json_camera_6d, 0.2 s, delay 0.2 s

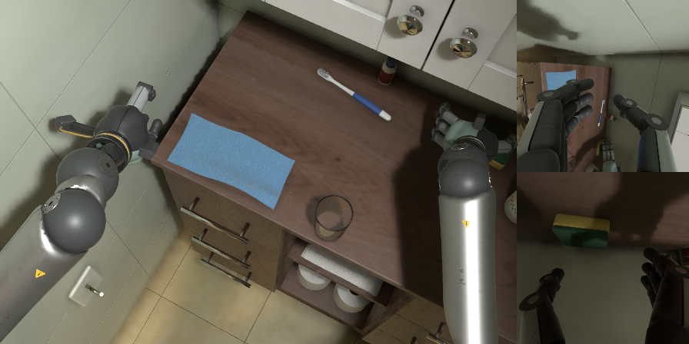R 416 -82 1162, 39 -32 86, -90 -34 29, 116, tips 0 -68 145, 23 66 146, 0 66 147, -23 66 146. L -182 -102 980, 15 -47 87, 30 -82 -49, 28, tips 0 24 145, 23 -22 147, 0 -22 146, -23 -22 146. Camera 1142, 0 -37 -93
{"right": {"position": [0.416, -0.082, 1.162], "rotation": [-0.196, 0.885, 0.422, -0.898, -0.335, 0.286], "gripper": 0.116, "thumb": [0.000, -0.068, 0.145], "index": [0.023, 0.066, 0.146], "middle": [0.000, 0.066, 0.147], "ring": [-0.023, 0.066, 0.146]}, "left": {"position": [-0.182, -0.102, 0.980], "rotation": [-0.940, -0.340, -0.017, 0.304, -0.816, -0.493], "gripper": 0.028, "thumb": [0.000, 0.024, 0.145], "index": [0.023, -0.022, 0.147], "middle": [0.000, -0.022, 0.146], "ring": [-0.023, -0.022, 0.146]}}

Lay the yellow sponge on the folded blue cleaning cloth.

{"right": {"position": [0.463, -0.080, 1.185], "rotation": [-0.427, 0.821, 0.379, -0.820, -0.528, 0.221], "gripper": 0.117, "thumb": [0.000, -0.069, 0.145], "index": [0.023, 0.065, 0.147], "middle": [0.000, 0.065, 0.147], "ring": [-0.023, 0.066, 0.147]}, "left": {"position": [-0.182, -0.102, 0.981], "rotation": [-0.940, -0.340, -0.017, 0.304, -0.816, -0.492], "gripper": 0.028, "thumb": [0.000, 0.024, 0.145], "index": [0.023, -0.022, 0.147], "middle": [0.000, -0.022, 0.146], "ring": [-0.023, -0.022, 0.146]}}
